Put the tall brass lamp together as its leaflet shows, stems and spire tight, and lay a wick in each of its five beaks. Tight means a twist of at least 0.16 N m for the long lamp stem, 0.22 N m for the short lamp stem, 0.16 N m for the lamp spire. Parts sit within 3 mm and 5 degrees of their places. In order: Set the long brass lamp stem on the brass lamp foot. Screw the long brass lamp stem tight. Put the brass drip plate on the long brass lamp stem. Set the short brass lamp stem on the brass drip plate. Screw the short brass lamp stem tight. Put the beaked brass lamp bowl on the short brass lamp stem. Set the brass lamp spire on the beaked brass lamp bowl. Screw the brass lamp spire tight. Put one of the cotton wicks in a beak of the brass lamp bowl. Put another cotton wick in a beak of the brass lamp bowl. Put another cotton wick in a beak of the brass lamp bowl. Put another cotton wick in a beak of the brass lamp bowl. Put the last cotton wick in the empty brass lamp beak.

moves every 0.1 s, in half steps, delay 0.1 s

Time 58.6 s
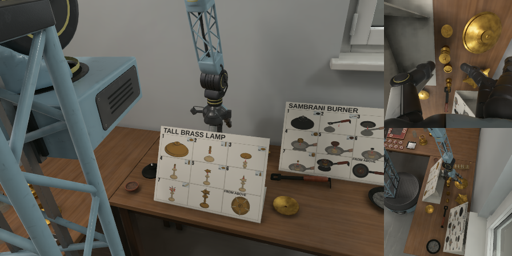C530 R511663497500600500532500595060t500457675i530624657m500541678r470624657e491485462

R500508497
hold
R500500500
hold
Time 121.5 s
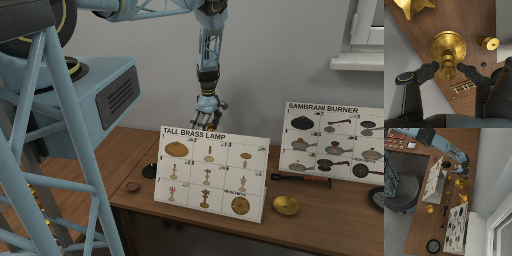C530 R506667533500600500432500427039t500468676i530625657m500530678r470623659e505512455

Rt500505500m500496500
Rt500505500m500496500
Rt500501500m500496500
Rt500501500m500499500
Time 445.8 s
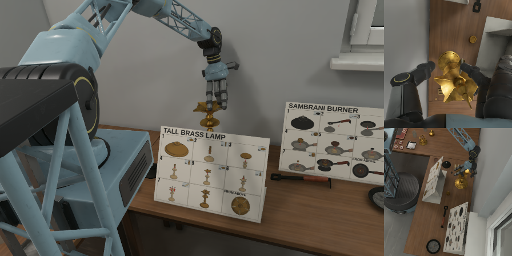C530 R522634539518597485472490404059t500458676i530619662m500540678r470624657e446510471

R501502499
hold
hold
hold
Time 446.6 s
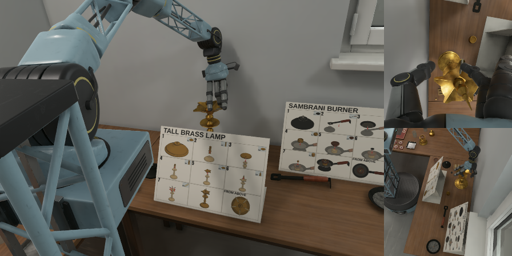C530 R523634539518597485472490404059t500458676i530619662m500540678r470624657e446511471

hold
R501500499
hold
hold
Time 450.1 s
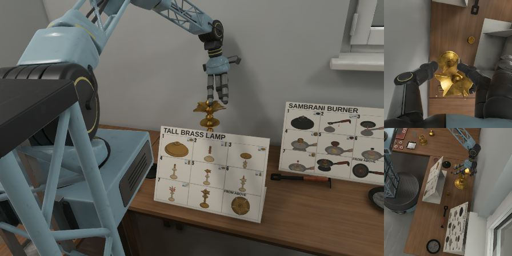C530 R524626538516598487473492404040t500467676i530619662m500530678r470624657e446504469

R487430496503498506500t500512500m500489500
R469438500503498506500
R445454505501496507500t500504499i500505496m500494498r500498502
R426474506500496508500t500501500i500506495m500499500r500501500
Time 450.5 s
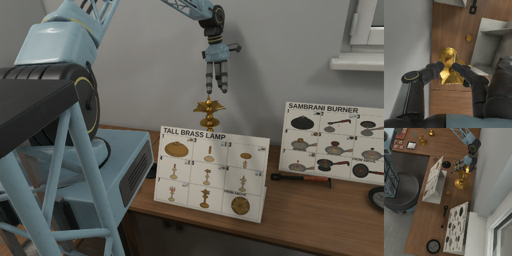C530 R521612538513599490474493404015t500480676i530619662m500518678r470624657e445493465

R415486512500496508500t500504500m500497500
R408490513499496507500t500502500m500498500r500500501
R408490516499494507500t500504499i500497502m500494498r500494505
R410498515500494508500t500502500i500501499m500499500r500499500
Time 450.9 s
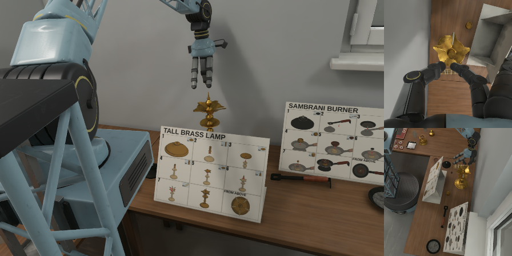C530 R504608540508599491478493403008t500483676i530624658m500514678r470625657e437487462

R415510515497494508500t500502499i500500499m500498499r500501499
R418522515497494508500t500500501i500503498m500501501r500506495
R421538517497494506500t500501500i500501500m500499500r500505496
R425550516496496504500t500503499i500495504m500496499r500499500
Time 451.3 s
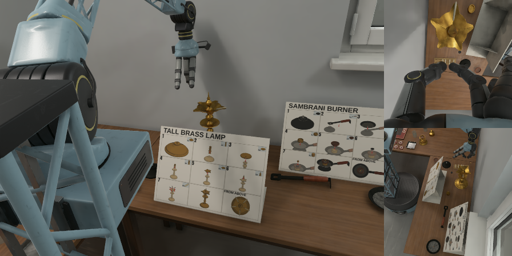C530 R485610543503599490483490402004t500485675i530623658m500512677r470621661e431487462

R425558516496496504500t500500501i500499500m500501501r500502498
R427560517497494506500t500499500i500503498m500502501
R431560516497494506500i500503497
R438562514496494504500t500499500i500505496
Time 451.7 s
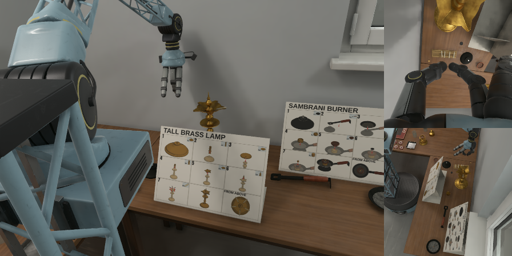C530 R469621546500599487487487402003t500485676i530620661m500512678r470624658e425494465

R451570513497494503500
R463578509497496503500
R476584504497498503500
R487590501499498501500
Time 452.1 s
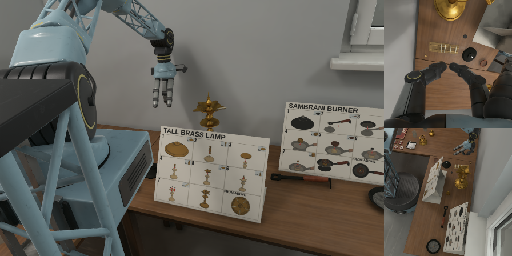C530 R458636549499599484491484402005t500485676i530625657m500513678r470625657e422506469

R492594500
R490594501500498500500
R490592501
R494592503500498500500
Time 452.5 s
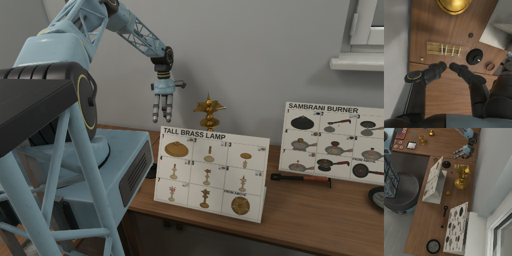C530 R455655549498598482492482402005t500485676i530625657m500513678r470625657e423520473

R499586501
R500580497
R500564497
R500550497
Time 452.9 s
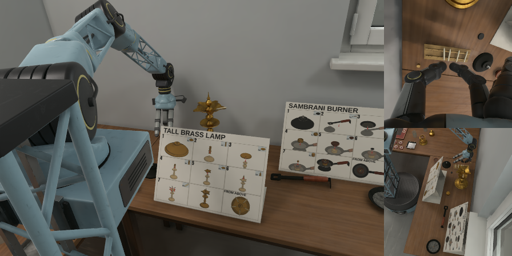C530 R454674549499598481493481402005t500485676i530625657m500513678r470625657e424536476

R500532500
R500520500
hold
R500502500
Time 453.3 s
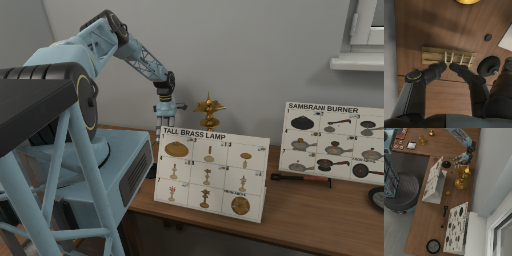C530 R454682549499598481493481402005t500485676i530625657m500513678r470625657e425542476

hold
hold
R500502500
R500506500
R500512500
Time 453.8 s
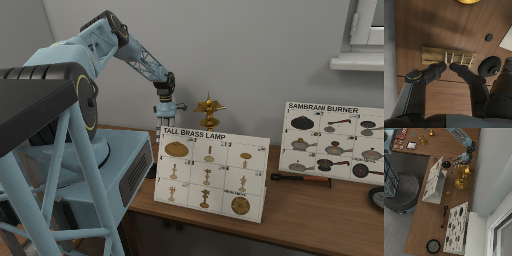C530 R454682549499598482493482402005t500485676i530625657m500513678r470625657e426542476

R499516499
R499520499
R499522499
R500522497
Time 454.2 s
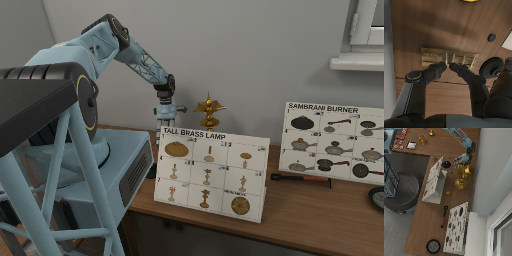C530 R454686549498598482493482402005t500485676i530625657m500513678r470625657e426545476

R500518500
R500512500
R500508500
R501504499
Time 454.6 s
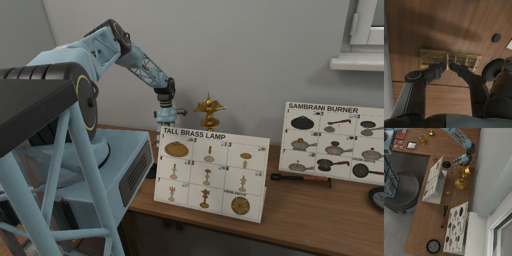C530 R454689549499598482493482402005t500485676i530625657m500513678r470625657e426549476

hold
hold
hold
R500502500
R500502500501500501500
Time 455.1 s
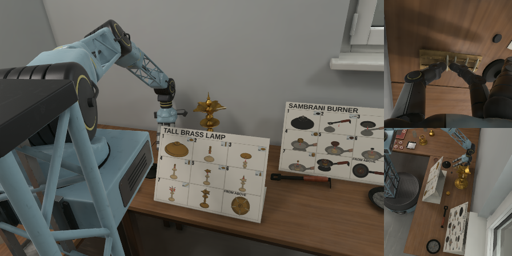C530 R454690549498598482493482402005t500485676i530625657m500513678r470625657e427549476

R500504500503500500500
R500504500504500499500
R500506500504500499500
R499504501506500500500
